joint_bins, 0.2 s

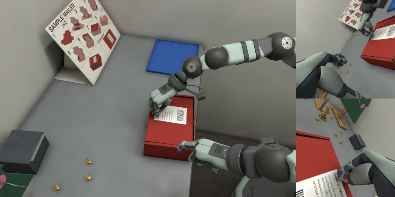R joints 113 0 55 44 32 -25 -57, 702 14 862, 12 8 -99, 81 57 14, 0, tips 11 37 105, 18 42 105, 4 43 106, -10 42 103. L joints 106 54 111 102 75 9 -63, 563 218 952, 24 -9 -97, -91 33 -26, 81, tips 12 11 103, 20 -85 105, 6 -90 105, -9 -34 55. Torso joints 531. Base. Camera 634 539 1504, 13 -67 -73, -98 -21 2

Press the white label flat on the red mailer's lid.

126 128 128 130 126 131 128 0 128 128 128 128 128 128 128 128 128 128 128 128 128 128 128 128 128 128 128 255 128 128 128 128 128 128 128 128 128 128 128 128 128 128 128 128
